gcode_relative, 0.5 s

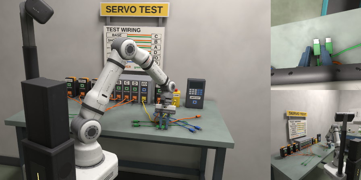R 444 -224 17, -32 -7 -95, -22 98 0, 23. Base. Camera -670 -654 557, 84 47 -27, 49 -87 2

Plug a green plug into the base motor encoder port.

G91 G1 X0.0 Y0.0 Z0.0 A0.0 B0.0 C0.0 S0.5
